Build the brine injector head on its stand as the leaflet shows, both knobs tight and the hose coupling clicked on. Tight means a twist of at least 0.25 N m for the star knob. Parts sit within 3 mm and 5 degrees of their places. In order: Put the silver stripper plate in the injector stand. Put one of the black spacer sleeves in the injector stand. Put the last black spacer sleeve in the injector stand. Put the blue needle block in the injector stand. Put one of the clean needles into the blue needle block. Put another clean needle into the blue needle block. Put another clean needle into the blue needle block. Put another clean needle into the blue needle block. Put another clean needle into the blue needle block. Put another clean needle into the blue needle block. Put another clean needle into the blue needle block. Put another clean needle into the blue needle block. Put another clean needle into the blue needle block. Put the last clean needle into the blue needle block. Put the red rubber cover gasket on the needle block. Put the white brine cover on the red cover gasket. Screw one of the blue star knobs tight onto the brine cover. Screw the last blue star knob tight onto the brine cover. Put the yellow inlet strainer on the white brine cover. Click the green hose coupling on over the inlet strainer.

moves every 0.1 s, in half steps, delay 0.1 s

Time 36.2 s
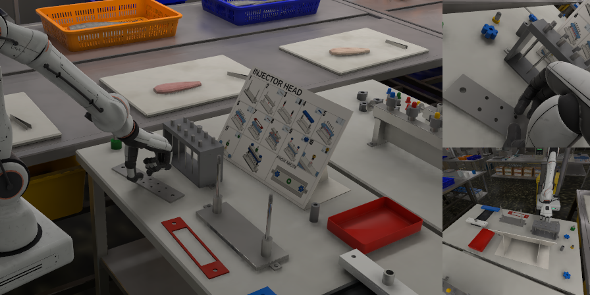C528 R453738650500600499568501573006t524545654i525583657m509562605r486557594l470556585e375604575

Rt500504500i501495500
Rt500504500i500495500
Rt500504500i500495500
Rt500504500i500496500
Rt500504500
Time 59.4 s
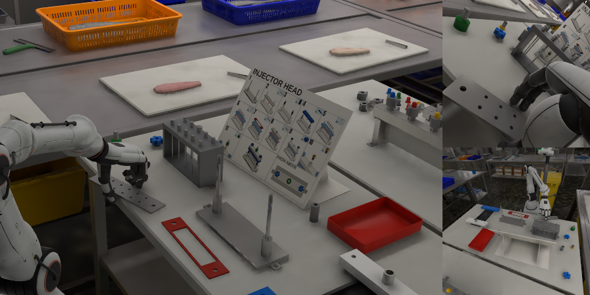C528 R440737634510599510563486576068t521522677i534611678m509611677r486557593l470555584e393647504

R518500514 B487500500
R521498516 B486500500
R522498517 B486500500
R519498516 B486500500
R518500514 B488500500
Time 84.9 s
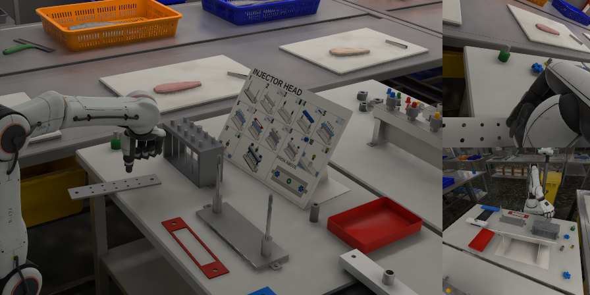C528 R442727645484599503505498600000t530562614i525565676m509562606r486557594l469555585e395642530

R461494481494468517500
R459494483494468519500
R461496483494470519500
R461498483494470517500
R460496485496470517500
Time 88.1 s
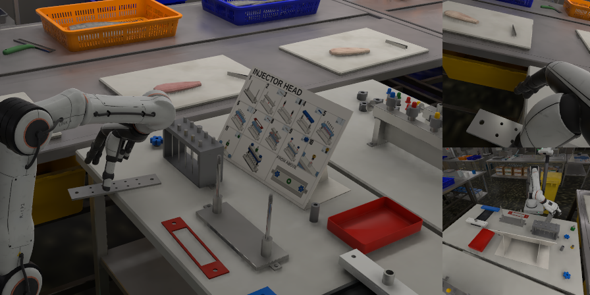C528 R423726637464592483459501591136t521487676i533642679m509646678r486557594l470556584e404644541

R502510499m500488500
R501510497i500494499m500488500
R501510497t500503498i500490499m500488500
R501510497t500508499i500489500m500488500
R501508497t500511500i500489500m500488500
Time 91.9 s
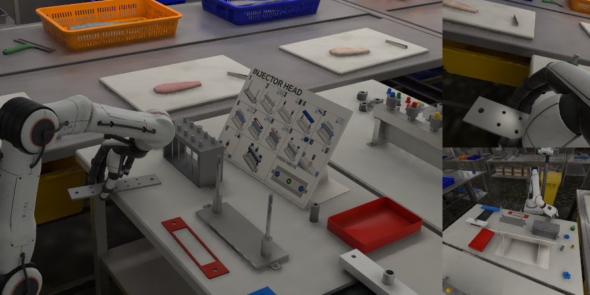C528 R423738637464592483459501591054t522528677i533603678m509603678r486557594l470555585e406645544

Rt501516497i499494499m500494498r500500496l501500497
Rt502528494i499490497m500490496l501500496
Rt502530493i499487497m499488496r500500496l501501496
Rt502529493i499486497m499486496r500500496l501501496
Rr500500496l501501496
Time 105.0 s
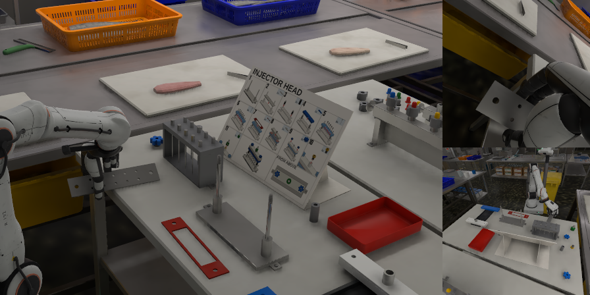C528 R420740637501600500461500592022t520542676i534590678m508579674r486561579l469560572e390642523

Rt501500500i499501500m500504501r500499500
Rt501500500i499502500m500509502r500500504l500500504
Rt502498501i500504500m500511503r500499506l501497507
Rt502497500i500504499m501512502r500498505l502495506
Rt502498500i500503499m501508502r500497508l501497506
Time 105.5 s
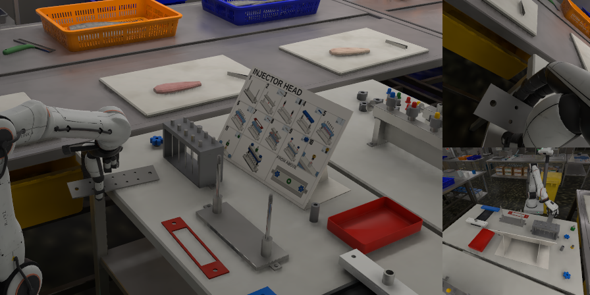C528 R420740637501600500461500592034t520537676i533596678m508589676r486560583l469559576e390642523

Rm501506501r500499505l500501504
Rt502498500i500502500m500506501r499501505l500501504
Rr500500503
Rt501496500i500502500m500505500
Rr500499502l500499501
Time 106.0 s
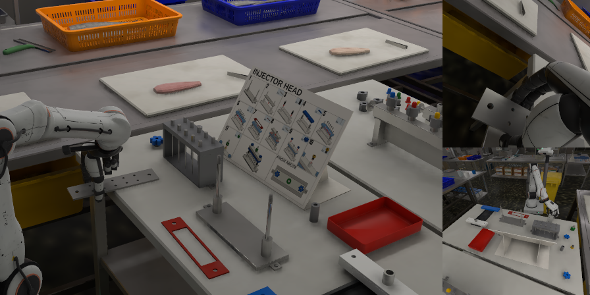C528 R420740637501600500461500592048t522532677i534602678m509602679r486559591l470556583e390642523

Rt500496500i500503500m500503499
Rt500497500
Rt500495500i500504500m499502499l501500501
Rt500499500i500501500
Rt499498500i500502500m499503499
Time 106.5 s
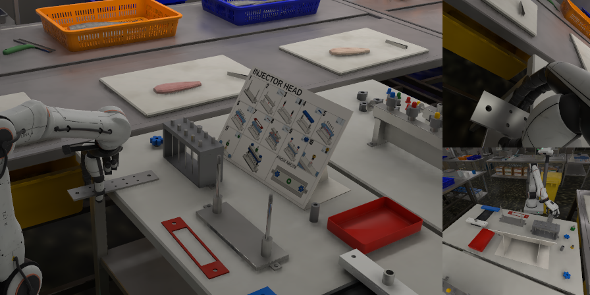C528 R420740637500600501461500592058t522527677i534606678m509607678r486558593l469555584e390642523

Rm500501500
Rt499497500i500503500m500502500
hold
Rt500497500i500503500m500502500
Rt500497500i500503500m500503500
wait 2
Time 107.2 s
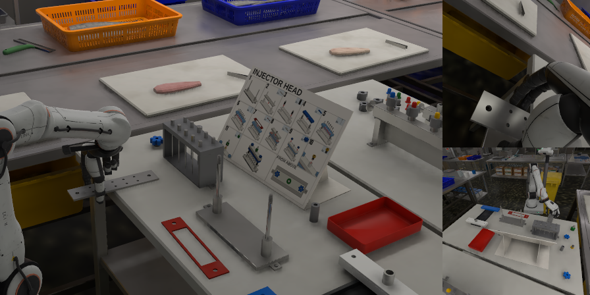C528 R420740637500600501461500592068t521522677i534611678m509612678r486558593l470555585e390642523

Rt500498500i500502500m500502500
Rt500497500i500503500m500502500
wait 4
R499498498500498500500
R499498498500494500500
R499496498500492500500
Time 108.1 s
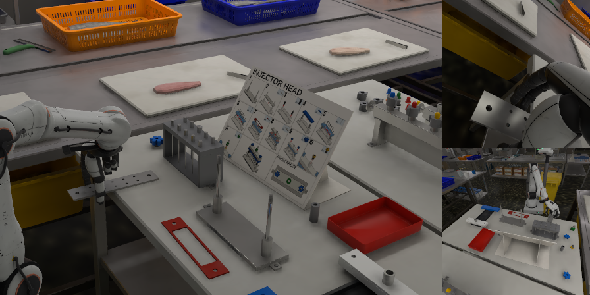C528 R420740637501600501461500592075t521518677i534614678m509614678r486558593l470555585e390642523

R497494499500490500500
R495494498500488500500
R495496498500488500500
R497498499500490500500
R497498499
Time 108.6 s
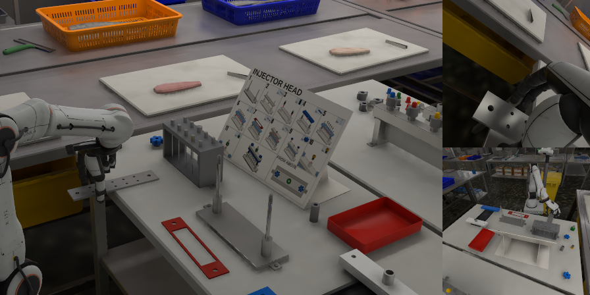C528 R419739636501600501452500587075t521518677i534614678m509614678r486558593l470555585e391642525

R499498498501498502500
hold
R502498499500500500500
hold
hold
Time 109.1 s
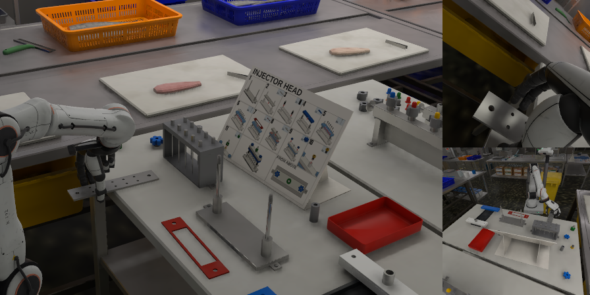C528 R419739637501600501449499586075t521518677i534614678m509614678r486558593l470555585e391642525

R500500496
R502500495
hold
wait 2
Rt500506500i500495500m500495500
hold
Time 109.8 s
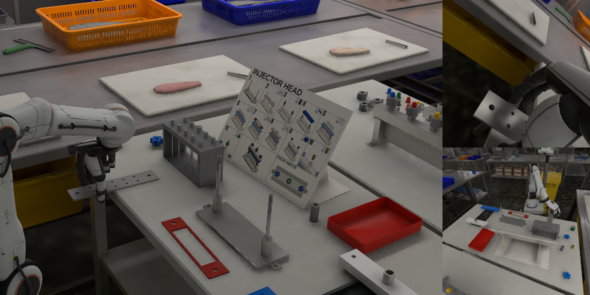C528 R419739636501600501449500586075t521518677i534614678m509614678r486558593l470555585e391642525

Ri500495500
Rt500504500i500495500m500495500
Rt500504500i500495500
Ri500495500m500495500
Rt500504500i500495500m500496500
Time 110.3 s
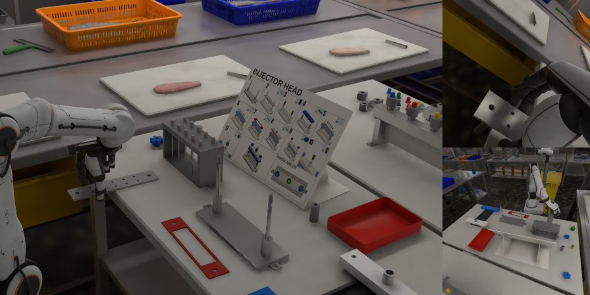C528 R419739636501600501449500586059t521526677i534606678m508606678r486558593l470555585e391642525

Rt500504500i500495500m500496500
Rt500504500i500501500m500501500
Ri500499500m500499500
Rt501510498i499495499m500495499r500500497l500500497
Rt501516497i499490499m500491498r500500496l501500496
Rt502518496i499490498m500491497r500500496
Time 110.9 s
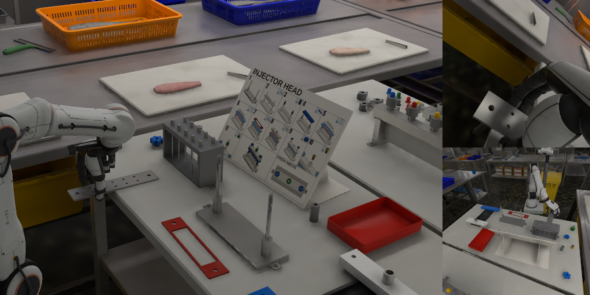C528 R419739636501600501449500586053t521529677i534603678m509604678r486558593l470556584e391642525

Rt501519496i499489498m500490497r500500496l501501496
Rr500500496
Rr500501496l501501497
Rr500501496l500501497
hold
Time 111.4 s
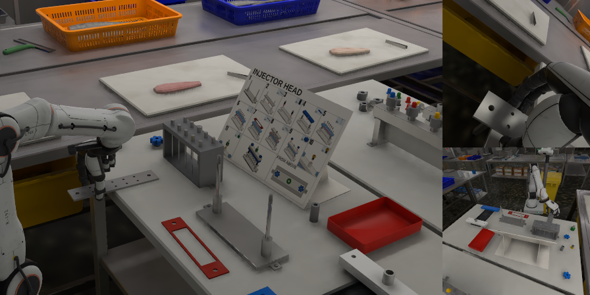C528 R419739636501600501449500586051t521530676i534602678m509602678r486558586l470557578e391642525

Rr500501496l500501497
hold
Rt502519496r500501497l500501497
hold
Rr499502498l500501498
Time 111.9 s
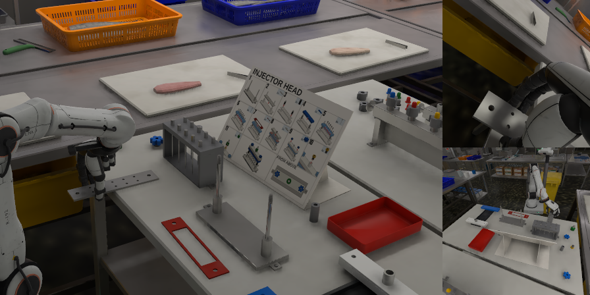C528 R419739636501600501449500586051t521530676i534602678m509602678r486559581l469558573e391642525

R502494499499500503500
R502490499497500503500
R502486499498500505500
R504482499497500508500
R504482499497500508500
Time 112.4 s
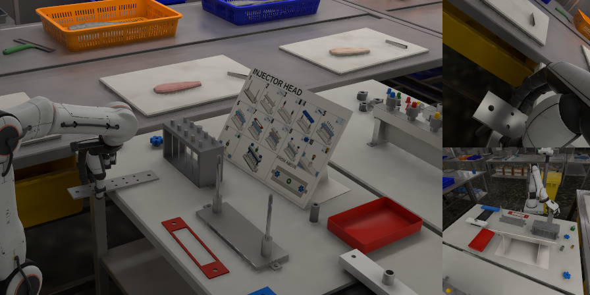C528 R419737636497600499449500586051t521530676i534602678m509602678r485560580l469559572e392642526

R503482501496500506500
R503482501494500507500
R504480500496500506500
R504484499498500505500
R502490499
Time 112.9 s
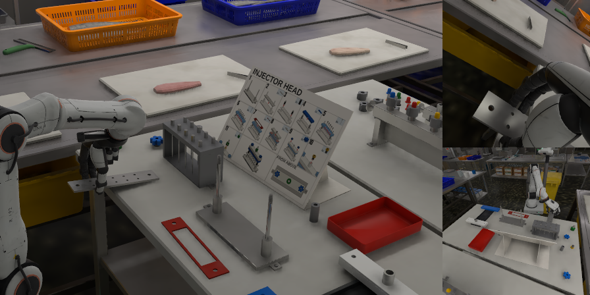C528 R420733636491600495449500586051t521530676i534602678m509602678r485560580l469559572e394642529

hold
R499496498
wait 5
R499496496
hold
hold
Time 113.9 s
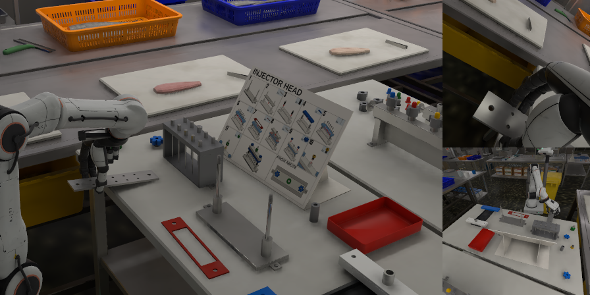C528 R419733636491599495449500586051t521530676i534602678m509602678r485560580l469559572e394642530

hold
R502496499
R505494502
R508492505
R511490507
R511490507
R513490506
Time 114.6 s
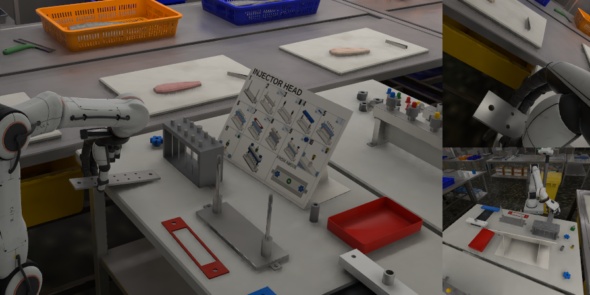C528 R421732638490599494449500586051t522530676i534602678m509602678r485560580l469559572e395642531

R513490506
R513488506
R513490506
R513490506
R510490503
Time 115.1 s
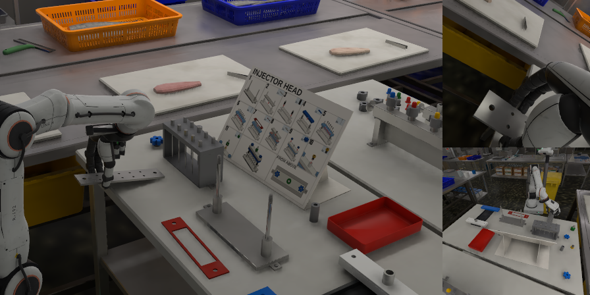C528 R424730640490599494449500586051t522530676i534602678m509602678r485560580l469559572e397643534

R506492500
hold
hold
hold
R495494504500504500500
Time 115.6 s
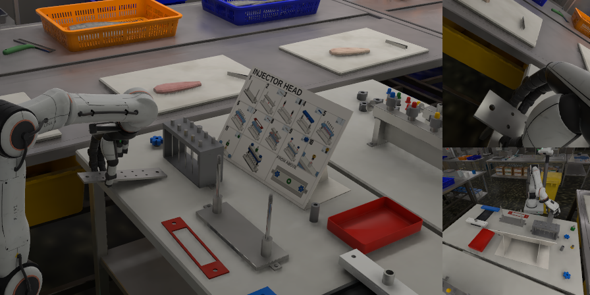C528 R426730640490599494449500586051t521530676i534602678m509602678r485560580l469559572e398643535

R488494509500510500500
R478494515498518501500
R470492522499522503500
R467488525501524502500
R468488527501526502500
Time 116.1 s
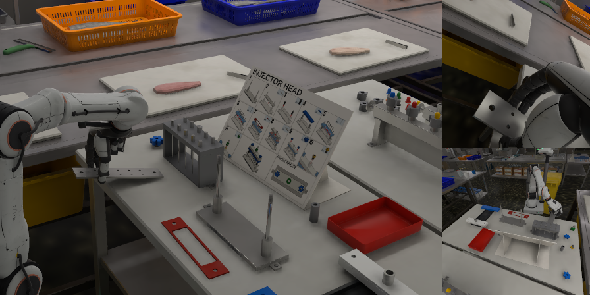C528 R420729645488599494462501592051t521530676i534602678m509602678r485560580l469559572e396642533

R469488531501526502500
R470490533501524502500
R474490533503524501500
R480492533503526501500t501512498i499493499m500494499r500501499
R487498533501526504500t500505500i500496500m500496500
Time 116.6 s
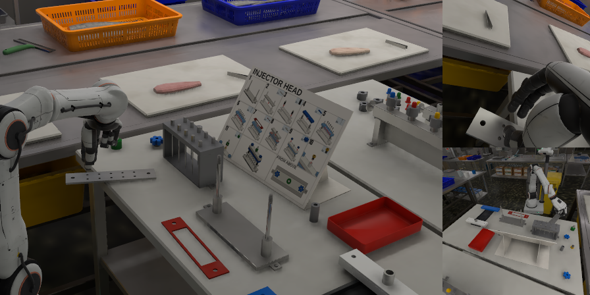C528 R412727654485599497485501599023t523548673i533592676m509593675r485560580l469559572e394642531

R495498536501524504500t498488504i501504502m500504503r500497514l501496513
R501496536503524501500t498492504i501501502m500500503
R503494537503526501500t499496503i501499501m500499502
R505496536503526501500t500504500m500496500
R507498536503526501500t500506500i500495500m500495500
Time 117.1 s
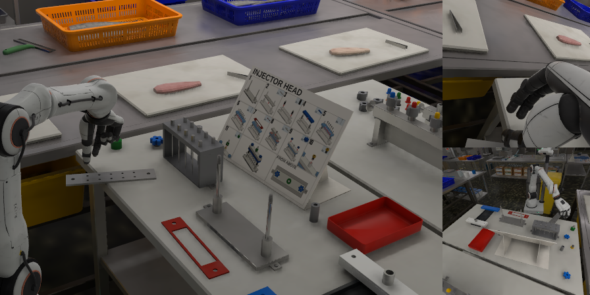C528 R411726665482598501510501600027t522543677i534591678m509592678r486558593l470555585e394642534

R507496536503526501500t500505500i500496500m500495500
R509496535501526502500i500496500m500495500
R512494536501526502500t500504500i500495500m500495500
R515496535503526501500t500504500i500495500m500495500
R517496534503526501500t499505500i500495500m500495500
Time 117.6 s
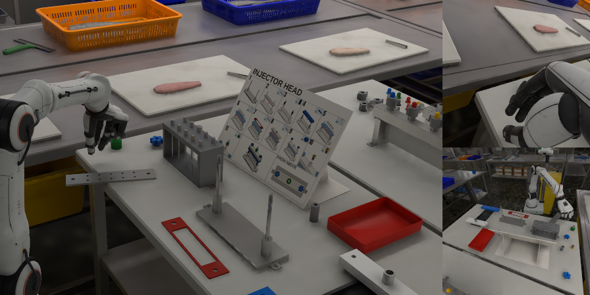C528 R413725676480598506534501594013t522550677i534584678m509585678r486558594l470555585e395643540

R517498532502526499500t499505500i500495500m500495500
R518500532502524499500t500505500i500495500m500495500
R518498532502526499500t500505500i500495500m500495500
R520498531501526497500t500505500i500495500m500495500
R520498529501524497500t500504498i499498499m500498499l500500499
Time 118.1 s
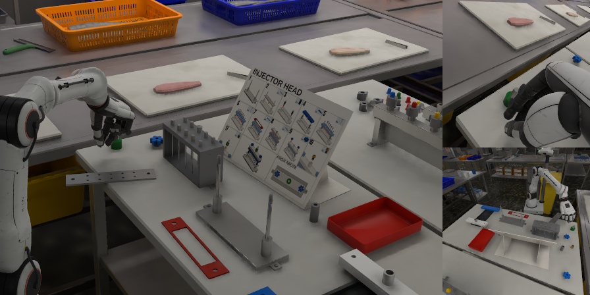C528 R417725686481597512556501583000t521557677i534577678m509577678r486558594l470555585e396645547

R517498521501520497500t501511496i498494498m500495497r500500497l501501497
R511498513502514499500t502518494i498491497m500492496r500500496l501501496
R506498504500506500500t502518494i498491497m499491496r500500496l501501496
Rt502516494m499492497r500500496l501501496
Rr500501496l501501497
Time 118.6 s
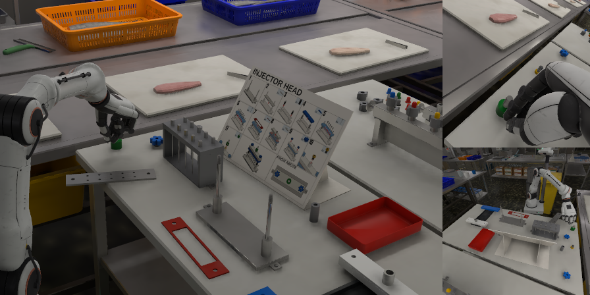C528 R421725691483598514566501575000t521562676i533574678m509574677r486558590l470556581e396647553

Rr500501496l500501497
Rl500500498
R498498490499496498500t501510496i499495498m500496498r500499500l500499500
R495498482499490496500t501501499i500500499m500501499r500498504l501498504
R491498471499482496500t500489501i500507500m500509501r500499507l500499506
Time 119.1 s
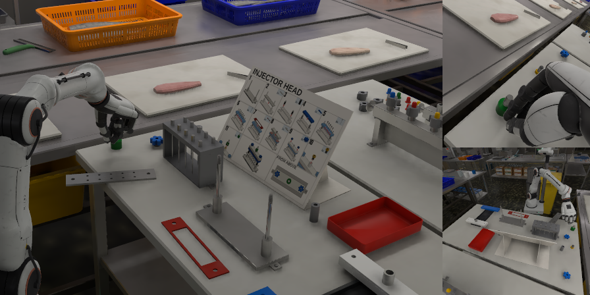C528 R420725690484598513564500577000t521562676i533574678m509573677r486558586l470557578e396646553

R485502461496474495500t500494501i500504500m500504501r500500506
R484502457496472495500t500489501i500508501m500508501r500500503l500500503
R486502458496472495500t500496500i501504500m500503500r500500502l500500502
R488504457496472495500t500491500i500508500m500508500
R486506458496472495500t500498500i500502500m500502500
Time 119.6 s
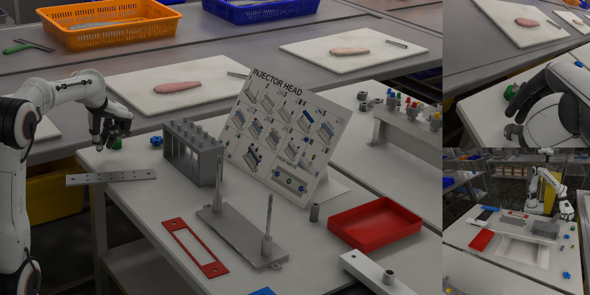C528 R417726680487599507544499590010t521551676i534582678m509582678r486557593l470556584e395644545

R484504459496472495500t500493500i500507500m500506500
R484502457494472496500t500497500i500503500m500503500
R486502456494472496500t500492500i500508500m500508500
R486502458496472495500t500498500i500502500m500503500
R484502459496472495500t500493500i500507500m500507500
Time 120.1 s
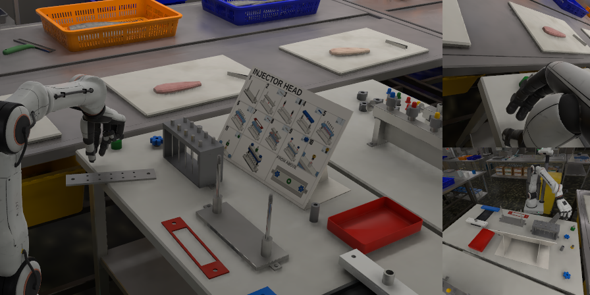C528 R414728668492600500518501598027t521542676i533591678m509591678r486557594l470556584e394643537

R484502457494472496500t500497500i500502500m500502500
R486504456494472496500t500492500i500508500m500507500
R486506458493472494500t500498500i500502500m500502500
R486506458493472494500t500493500i500507500m500507500
R487504460494474496500t500497500i500502500m500503500
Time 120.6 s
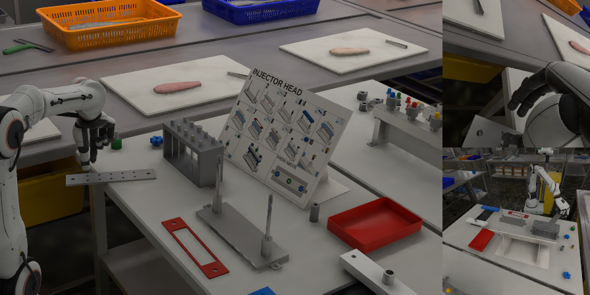C528 R410729657499600495492505600041t521536676i534598678m509597678r486557594l470556584e393642530

R491502469495480498500t500492500i500507500m500508500
R493500477497488499500t501489500i500511500m500511500
R498502488498494501500t501488500i500512500m500512500
R500500496
hold
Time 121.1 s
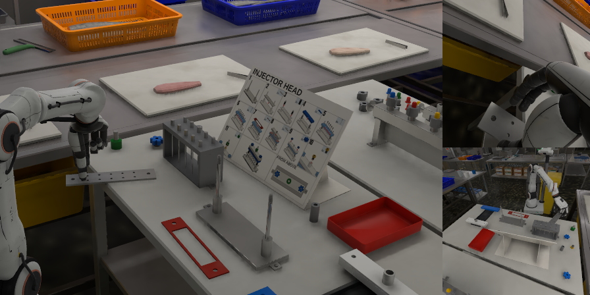C528 R408730651503600493478507597068t522522676i534611678m509612678r486557594l470556584e392642527

hold
R501502497
R501508497
R501516497
R501520497
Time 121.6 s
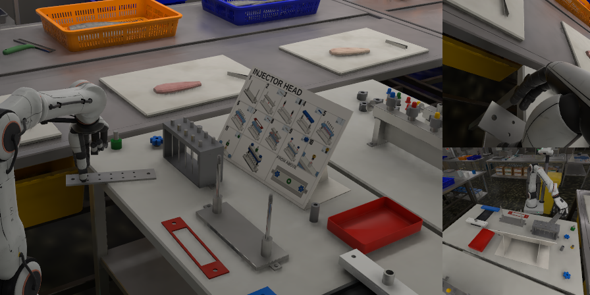C528 R408732650502600493478508597072t522520676i534613678m509613678r486557594l470556584e392642527

R502522499
R502522499
R501522497
R499522498
R499522498
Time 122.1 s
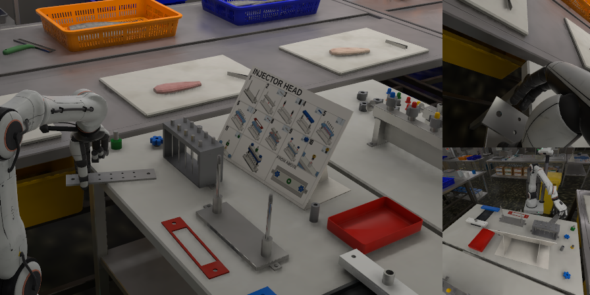C528 R408738651502600492478508597072t522520676i534613678m509613678r486557594l470556584e393642529

R499522498
R499516498
R500510500
R501504497
hold
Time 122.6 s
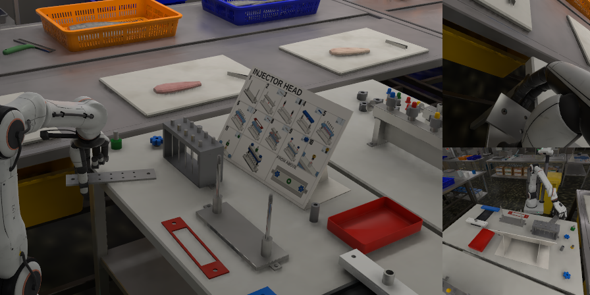C528 R408743651502600492478508597072t522520676i534613678m509613678r486557594l470556584e393642531

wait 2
Rt500503500i500498500m500497500
Rt500504500i500499500m500499500
Rt500509500i500496500m500496499r500501497l501500498
Rt500501500i500499500m500499500r500501500l501500500
Rt500505500i500497500m500496500r500500499l500500499
